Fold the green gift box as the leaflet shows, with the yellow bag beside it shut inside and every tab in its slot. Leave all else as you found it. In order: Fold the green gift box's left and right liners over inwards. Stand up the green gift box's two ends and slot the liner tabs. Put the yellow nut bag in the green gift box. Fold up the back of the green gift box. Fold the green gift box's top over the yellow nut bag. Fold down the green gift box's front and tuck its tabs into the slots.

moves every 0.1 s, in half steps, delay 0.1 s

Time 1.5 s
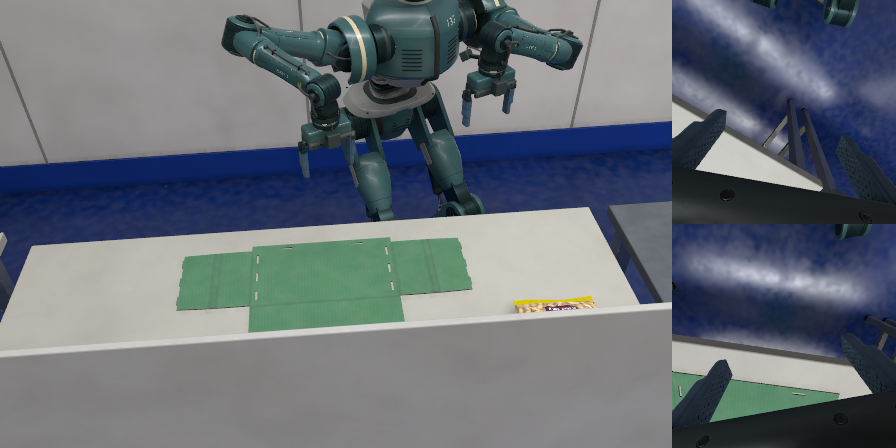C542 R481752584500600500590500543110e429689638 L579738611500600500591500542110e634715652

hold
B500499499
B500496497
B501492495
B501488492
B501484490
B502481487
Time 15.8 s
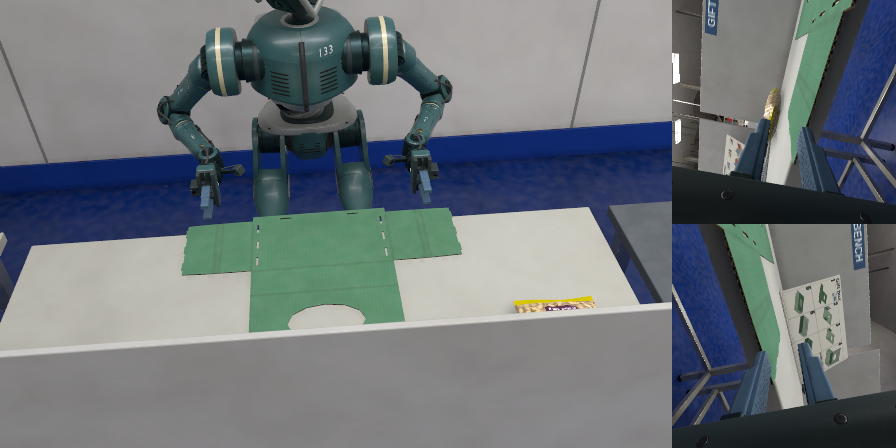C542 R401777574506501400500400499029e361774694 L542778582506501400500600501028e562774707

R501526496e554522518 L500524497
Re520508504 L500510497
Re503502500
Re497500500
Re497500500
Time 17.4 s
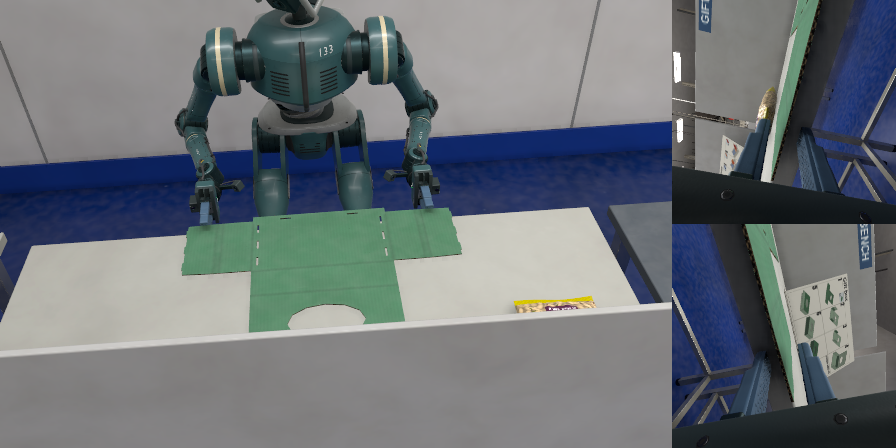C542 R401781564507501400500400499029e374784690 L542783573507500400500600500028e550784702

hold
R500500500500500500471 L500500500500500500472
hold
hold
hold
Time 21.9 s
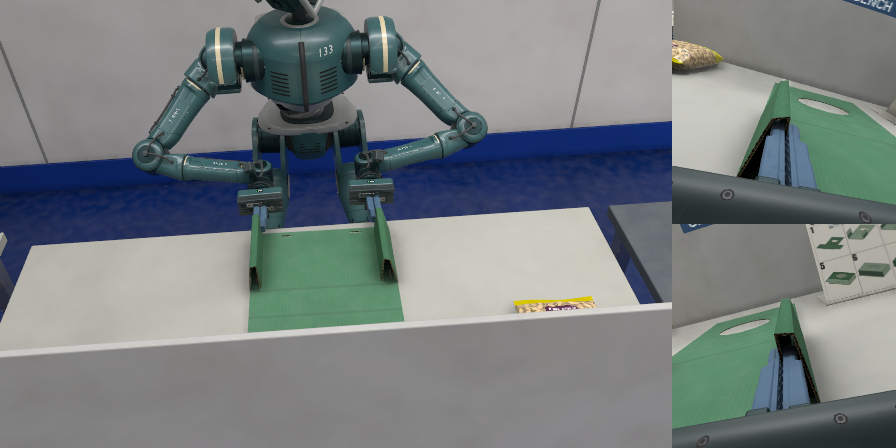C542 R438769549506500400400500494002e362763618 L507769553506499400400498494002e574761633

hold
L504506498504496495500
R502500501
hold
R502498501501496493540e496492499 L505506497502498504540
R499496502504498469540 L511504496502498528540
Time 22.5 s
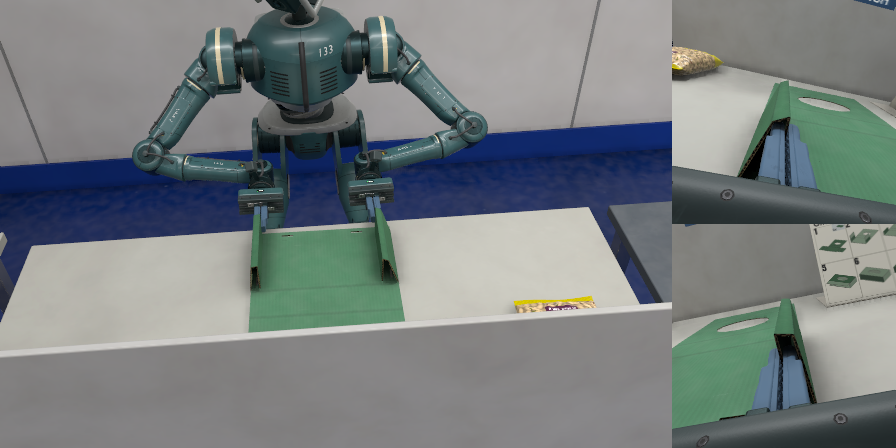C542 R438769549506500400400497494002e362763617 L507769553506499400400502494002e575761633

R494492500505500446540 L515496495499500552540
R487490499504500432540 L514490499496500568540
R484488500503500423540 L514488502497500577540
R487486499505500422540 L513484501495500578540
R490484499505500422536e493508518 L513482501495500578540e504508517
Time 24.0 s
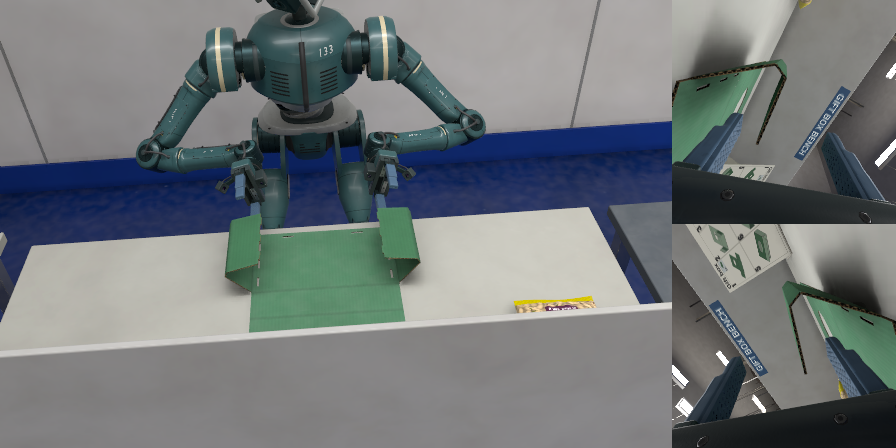C542 R431758554506505400532595506080e359773633 L515758558506505400533406498080e576770649

R494488513516504469500 L502490515514496533500
R499496504505502491500
L498500499500500500500
hold
hold
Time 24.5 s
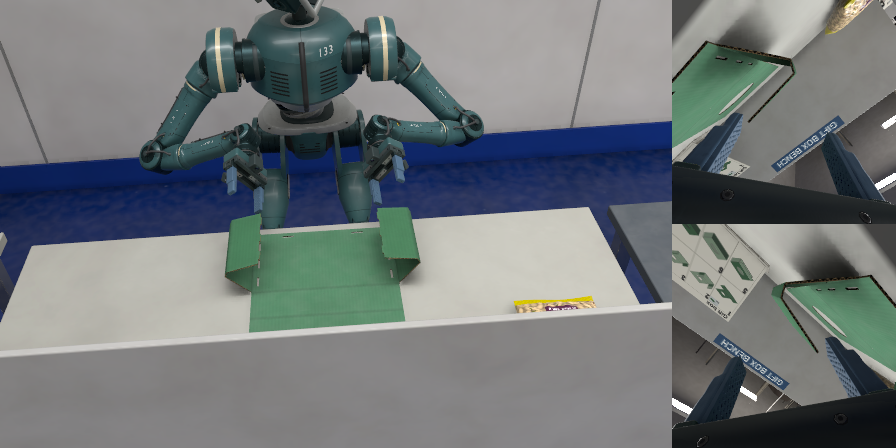C542 R430755558506516402557581517080e361774634 L515755562506516401558419491080e575771649

R495488496524510463500 L511486496520492538500
R492474493550520427500 L522474490544482578500
R491472477562528413500 L524474476555474593500
R487480457565532413500e598504421 L520480459556468591500
R483492440562534419500 L520492443556468585500
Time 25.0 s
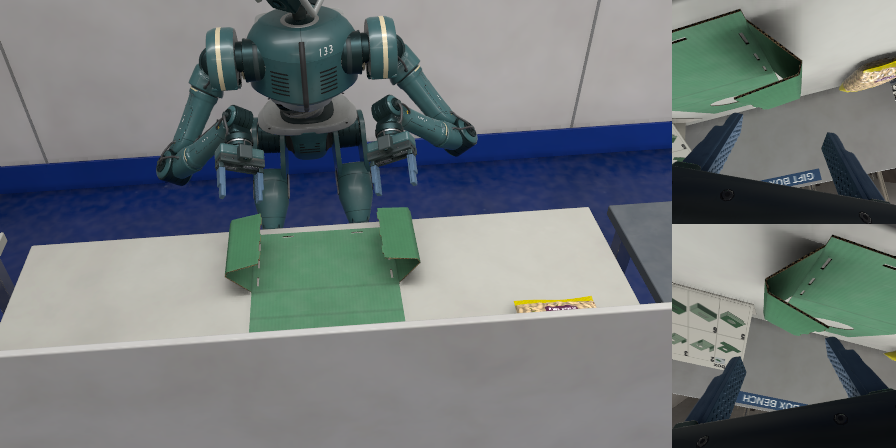C542 R428750554507548412591533526080e373778625 L520751558503547412593466485080e569772640

R484504433558530431500 L521502436552470574500
R488518434549524447500 L520518435544476559500
R492530440537516461500 L514530441533484542500
R497544452522508474500 L507544453519492527500
R503552463509502484500 L499552462507498517500
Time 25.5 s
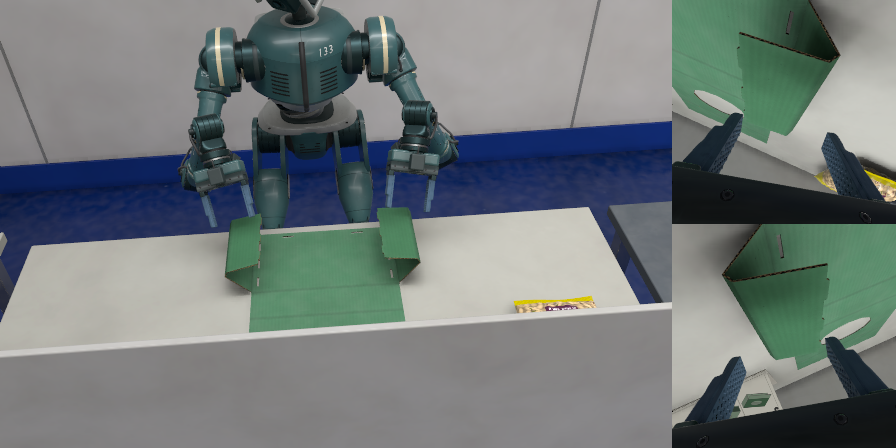C542 R425754537524575439596474506080e392774610 L525754541483575436597526505080e554770622

R510554474502500491500 L492552472502500510500
R514546483498500496500 L487548481500500506500
R515532489 L486534488
R511520494 L490520494
hold
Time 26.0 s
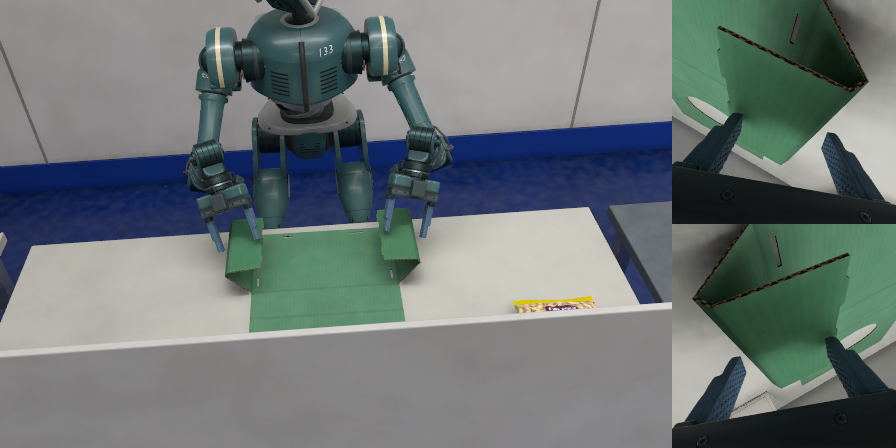C542 R428766531529575440594467505080e394778614 L522766536478575438594533506080e551774624

hold
R500500500
hold
R500502500501500498460 L500502500499500502460
R505510497501500493460 L495510496498500506460
R509520492501500490460 L491520492499500510460
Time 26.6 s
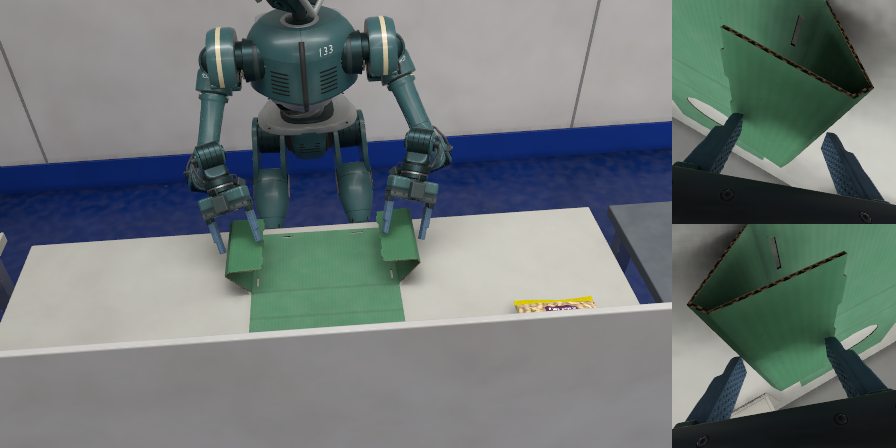C542 R428767531529575440594467505075e395778614 L522767535478574437594533505075e550775625

R512524492501500493460 L489522491501500508460
R512522495500500497460 L488520492500500503460
R514516496500500500466 L488518495500500500466
R513514498 L488516495
R511512496 L490512496
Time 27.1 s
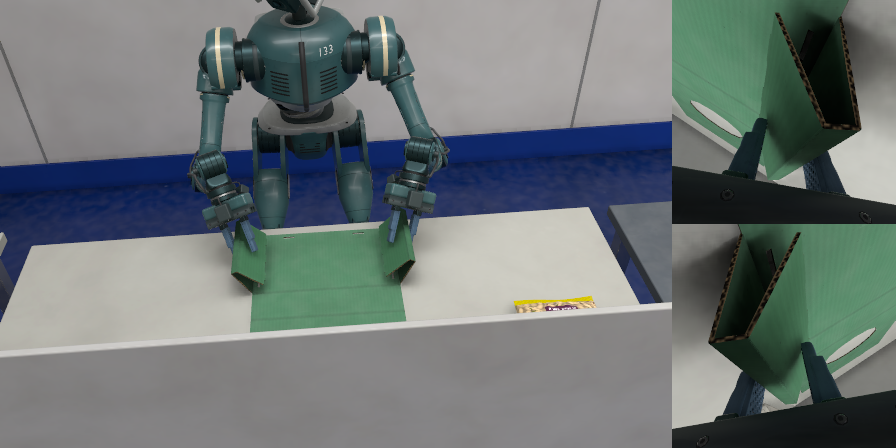C542 R431772530533573441593462505030e396781617 L519771533474573437593538505030e548777626

R508510499 L490510499
hold
hold
R510506501500498497497
hold
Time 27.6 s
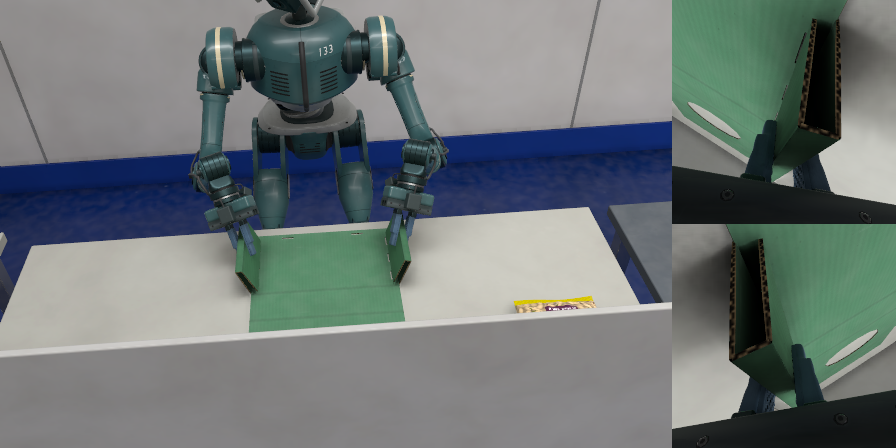C542 R432773529532573440593463504017e397781617 L519773533475573436593536506017e548777627

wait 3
R511506502500498506500 L489506501501502496500
R513506501500498516500 L487506499502502486500
R514506502500496524500 L484506500501500477500
R517506502499496531500 L483506498504500471500
R517506502500498534500 L483506498504500469500
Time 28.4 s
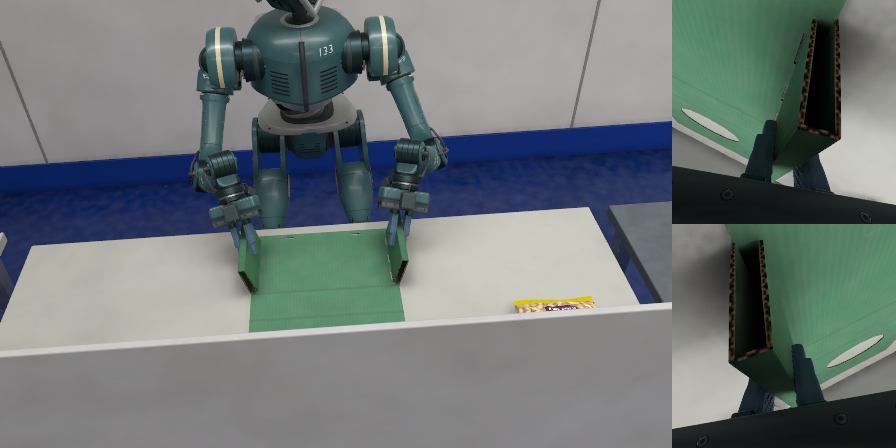C542 R433772529523576439596474504017e397779615 L517772533484576437597525506017e548776625

R517506502499498531500 L484506500502500470500
R514506502500496527500 L486506498503502476500
R511506502501496520500 L487506499503502481500
R510506501501498511500 L490506499502500489500
R507504501502498504500
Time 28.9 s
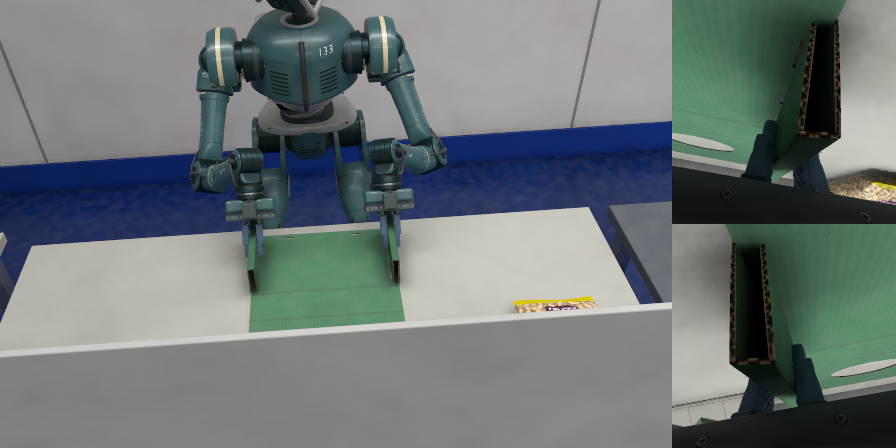C542 R436773529502579438600501504017e399776611 L515773533504578438600499505017e546772620

hold
hold
R504504501502498491514 L497504500502500510505
R502504501502498483505 L500504500501500517500
R497504500503498476500 L503504500500500527500
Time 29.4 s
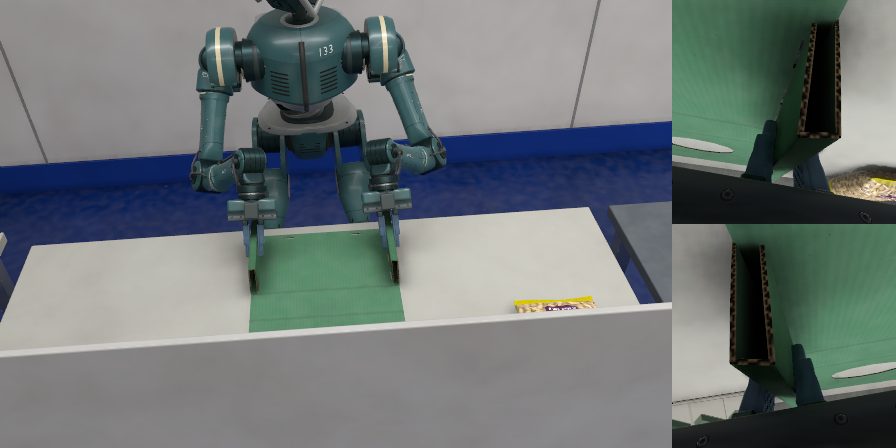C542 R436773529502579438600501504020e399776611 L515773533505578438600498506018e546772619

R490500499503498466500 L508500499498500536500
R487502499503498454500 L513502501497500546500
R487502499502500452500 L514502499498500548500
R493502499502502467500 L510500501498500533500
R498500499 L503500500
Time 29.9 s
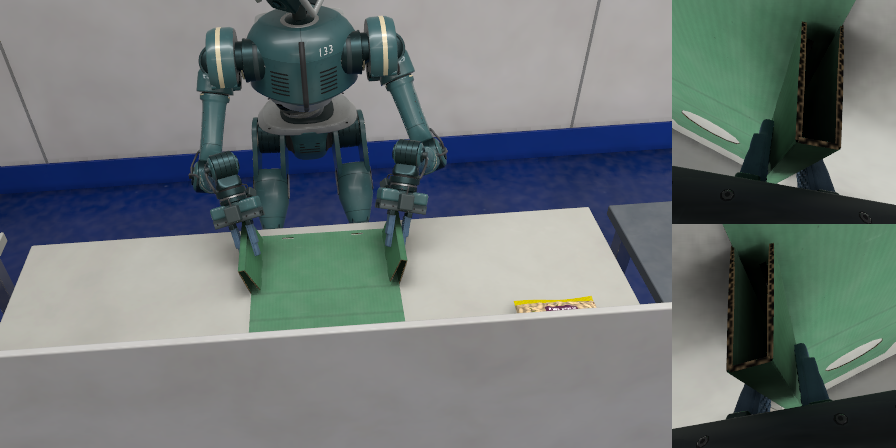C542 R433773529529575440594468505022e397780616 L517773533478574437594533505022e547777626

hold
hold
R500500500500500500490 L498500499500500500492
hold
hold
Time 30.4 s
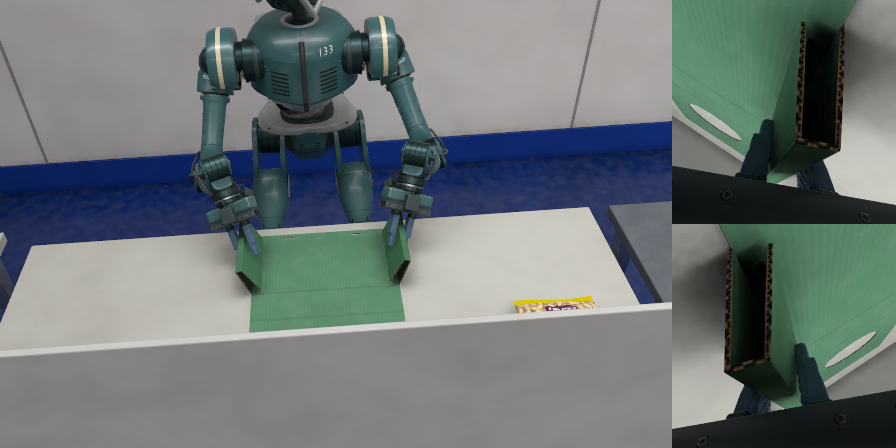C542 R433773529532574440593463504021e397781617 L518773533474573437593537505020e548778627

hold
R507500501499498502500 L493500499501502498500
R510498501499498510500 L490500499501502490500
R513498501499498520500 L489500501500500482500
R516498500498496527500 L486498501502500473500
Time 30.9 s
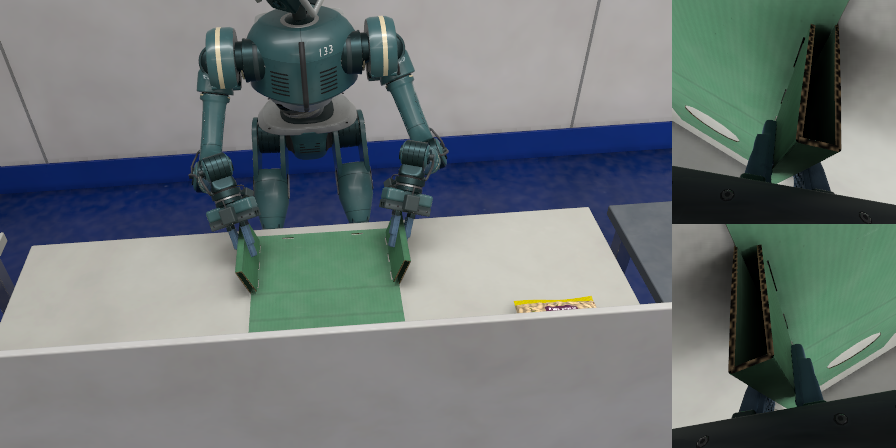C542 R432773529528575440594467504016e397780616 L518774533478575437594532505017e548777626

R517498502498496530500 L484498500502500470500
R517498502496498531500 L484500500501500469500
R517500502496496529500 L484500500501502472500
R514500502499496526500 L484498500501502477500
R513500501498498517500 L487498499502500486500
